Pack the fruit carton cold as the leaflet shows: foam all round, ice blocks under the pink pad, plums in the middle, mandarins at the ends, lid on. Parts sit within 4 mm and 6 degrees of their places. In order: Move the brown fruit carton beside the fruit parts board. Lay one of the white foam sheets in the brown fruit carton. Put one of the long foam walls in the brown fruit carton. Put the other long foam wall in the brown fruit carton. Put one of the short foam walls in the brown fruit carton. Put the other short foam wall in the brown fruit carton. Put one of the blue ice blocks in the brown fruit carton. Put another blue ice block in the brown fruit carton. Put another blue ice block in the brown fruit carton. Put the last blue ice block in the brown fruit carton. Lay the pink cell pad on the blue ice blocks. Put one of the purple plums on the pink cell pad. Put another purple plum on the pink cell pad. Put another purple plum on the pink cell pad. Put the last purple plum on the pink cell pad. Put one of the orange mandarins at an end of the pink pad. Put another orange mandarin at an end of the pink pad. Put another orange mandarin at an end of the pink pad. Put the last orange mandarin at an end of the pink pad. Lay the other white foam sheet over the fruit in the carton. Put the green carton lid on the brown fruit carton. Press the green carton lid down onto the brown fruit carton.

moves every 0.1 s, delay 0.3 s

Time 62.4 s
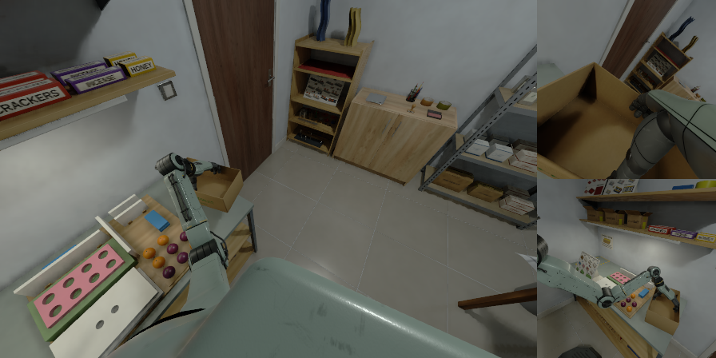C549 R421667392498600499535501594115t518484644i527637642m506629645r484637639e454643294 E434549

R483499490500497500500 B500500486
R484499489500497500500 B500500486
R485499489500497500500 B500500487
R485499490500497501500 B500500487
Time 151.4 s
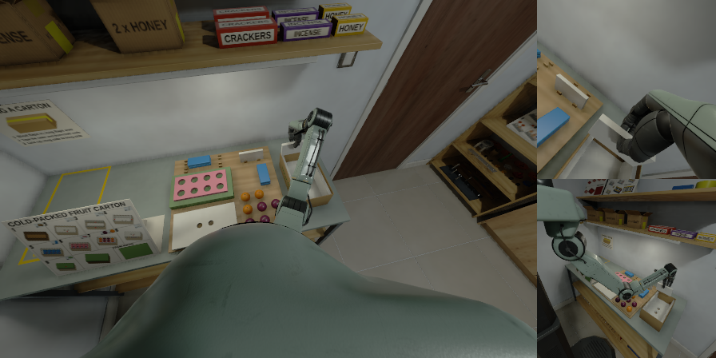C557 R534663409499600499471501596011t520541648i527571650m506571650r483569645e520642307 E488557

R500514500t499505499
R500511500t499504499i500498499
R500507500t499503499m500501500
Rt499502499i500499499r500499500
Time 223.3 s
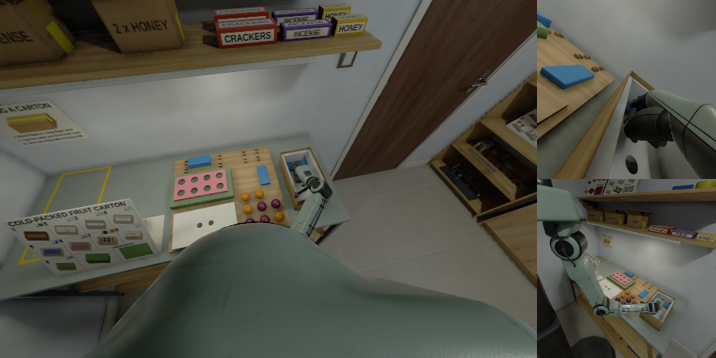C557 R541712387494596526479473594033t532594615i529643641m503649646r487549580e511662270 E488557

Ri499498501m508485505
Ri498497502m507484506
Ri498495503m504485506
Ri499494503m499487506
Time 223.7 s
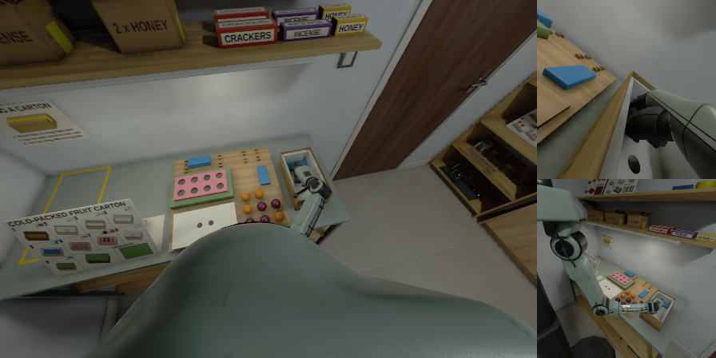C557 R540713386494596526479474594033t527594614i530643641m506650644r487549580e511662269 E488557

Ri500497502m495488506
Ri501500500m492488505
R500509497t499500499i503506496m491488504
R501509498t500500499i504506496m491488504
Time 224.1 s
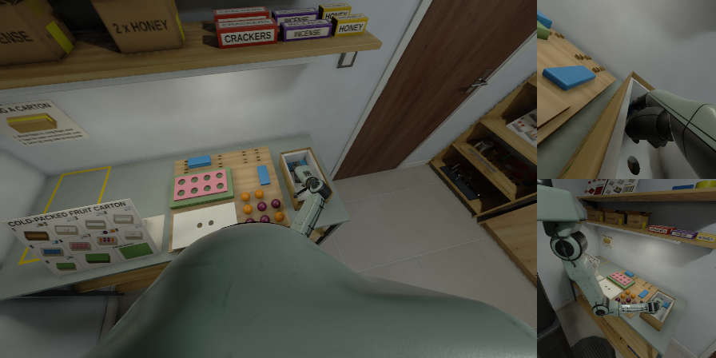C557 R540712386493596526479473594030t526594614i528640643m509647646r487549580e511662269 E488557

R503508499t503499501i504507495m493487504
Rt506499502i500502499m496486505
R504508499i498496502m501485505
R504508498t498501499i497494504m505485505
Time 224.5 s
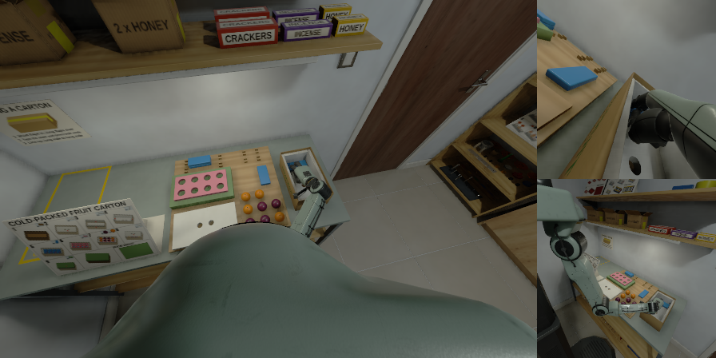C557 R540713386493596526477473594032t525595613i530644640m503648645r487549580e511662269 E488557

Rt494500500m507485505
R502508497t495499501m507485505
Rt497497503i500501500m504486506
Rt498497503i500502499m501487505
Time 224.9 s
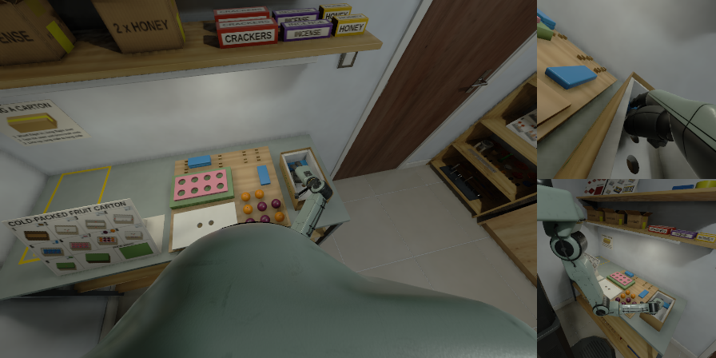C557 R541713386493596526477473593032t530594615i530643640m504647646r487549580e512662270 E488557

Rt498497503m496487505
Rt500498503m493485506
Rt506500500m491484505
R500508497t508502497i500499500m491484505
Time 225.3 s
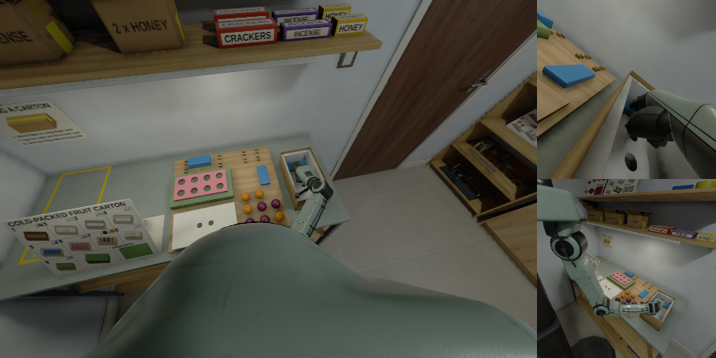C557 R542713386493596526478473594034t525592617i529643641m510649645r487549580e511662270 E488557

R501508496t506503496m492483505
R502508495t503503496
Rt501501499i500500501m500485506
Ri500499501m505487505
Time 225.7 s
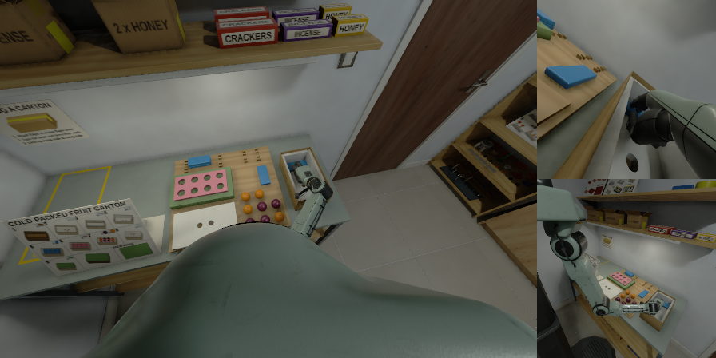C557 R542713386493596526477473594035t529591618i529643641m503648645r487549580e512662270 E488557

Ri500499501m510488506
Ri500501500m510488506
Rt496501499m510487506
Rt494500500m508486505
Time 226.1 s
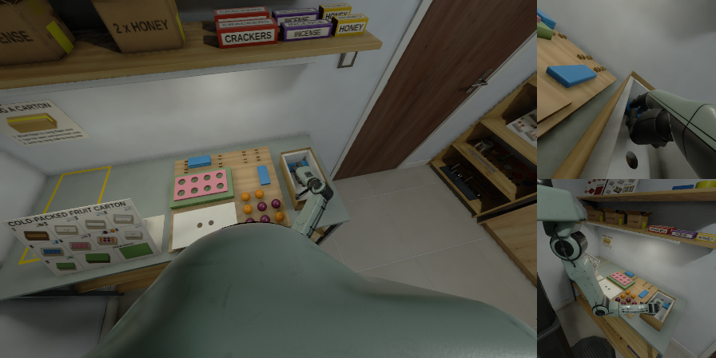C557 R542713385493596526477473594032t532594615i529643641m501648645r487549580e511662269 E488557

R495508498t494499501m506485505
R494507499t496498502m501486505
R494508500t497497503m497486505
R495508500t498497503i500501499m493486504
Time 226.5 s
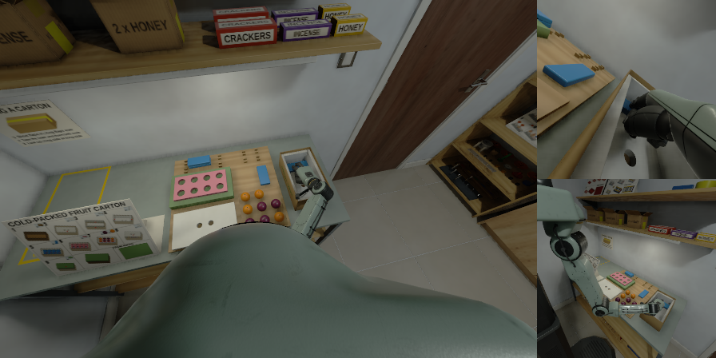C557 R542713385493596526479473594032t529594615i529642642m509648646r487549580e511662269 E488557

Rt500497502m492487504
Rt505500500m493488504
Rt507502497i501506496m496490504
Rt506504495m500492504
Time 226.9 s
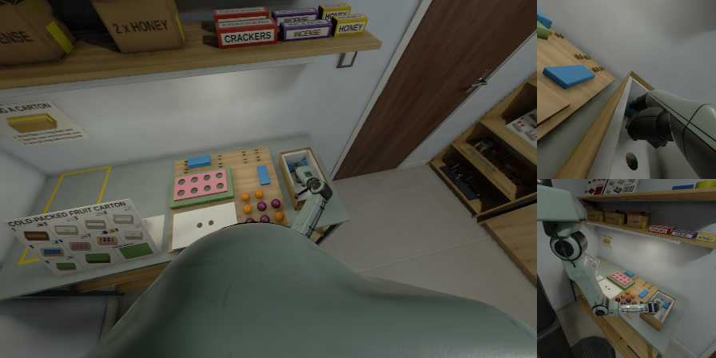C557 R541712385493596526479473594033t524591618i529641642m506646646r487549580e511662269 E488557

Rt503503496m504494504
R499508501t501502499i501506496m508495504
R498507502i500505497m510494504
R496507503i500503498m510495503
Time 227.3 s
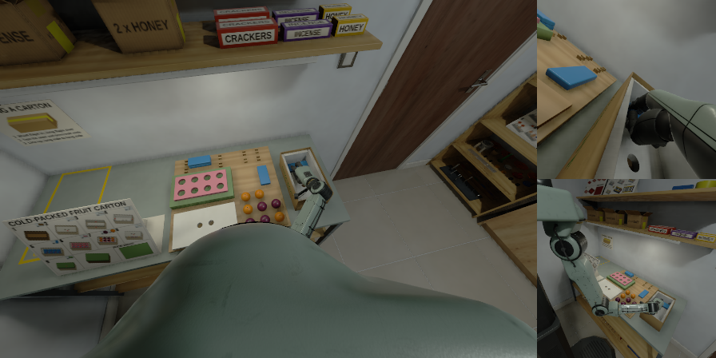C557 R541712385493596526477473594031t531592616i529641642m501645646r487549580e511662269 E488557

R495507503i500502499m508494502
Rt497500499i500501499m503493501
R496507500t494499500i500502499m497495500
R497506500t494499501m491494501
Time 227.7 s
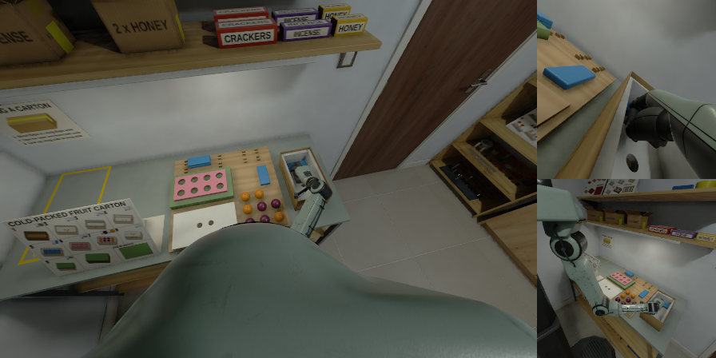C557 R541712386493596526479473594031t532594615i529642641m509648647r487549580e511662269 E488557

Rt496498502m490493502
Rt498498502m490491504
Rt499497503m491492505
Rt500497502m494494505
